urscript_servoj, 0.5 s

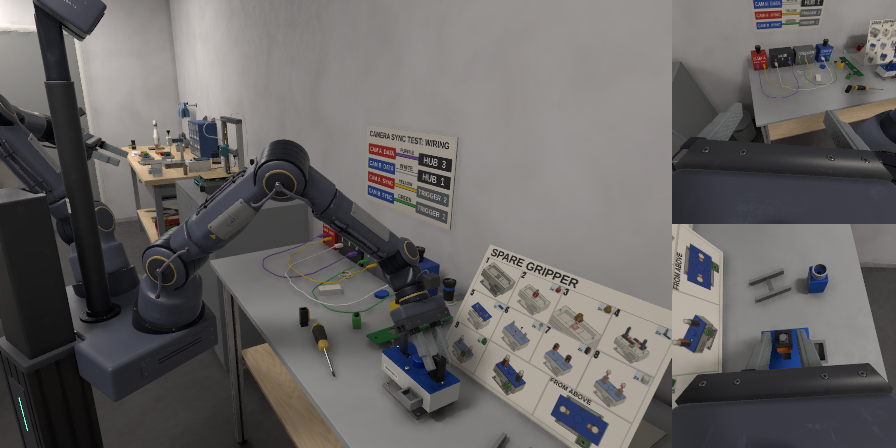R joints 66 33 17 84 101 -53 110, 266 -735 979, -27 -58 -77, -91 42 0, 33. L joints 25 -31 -29 113 38 86 77, 250 340 1284, 69 -58 -43, -66 -75 -5, 110. Torso joints 590. Base. Camera -451 -1004 1497, 77 56 -30, 59 -81 0
servoj([1.1491, 0.5777, 0.2920, 1.4681, 1.7644, -0.9303, 1.9182]) # right
rq_move(179) # right
servoj([0.4393, -0.5437, -0.5005, 1.9646, 0.6566, 1.5026, 1.3395]) # left
rq_move(0) # left
set_torso([0.590])
set_base([0.000, 0.000, 0.0000])

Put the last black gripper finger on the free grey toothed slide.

servoj([1.1536, 0.4894, 0.3176, 1.4869, 1.8253, -0.9532, 1.8253]) # right
servoj([0.4392, -0.5435, -0.5013, 1.9645, 0.6566, 1.5030, 1.3389]) # left
set_base([0.000, 0.000, 0.0002])
